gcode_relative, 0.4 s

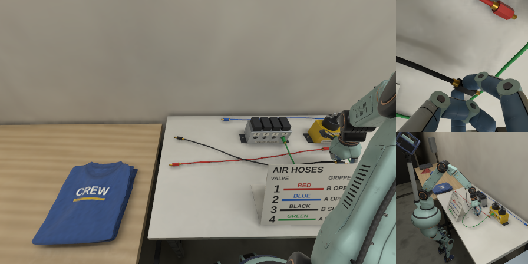R 292 -466 66, -9 -33 -94, -25 -90 34, 19, tips 0 28 100, 11 3 142, -13 0 142. Base. Camera 49 193 670, 66 -15 -74, -22 -98 0

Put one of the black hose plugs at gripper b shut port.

G91 G1 X-0.4 Y0.4 Z10.4 A0.0 B0.0 C0.0 S4.3
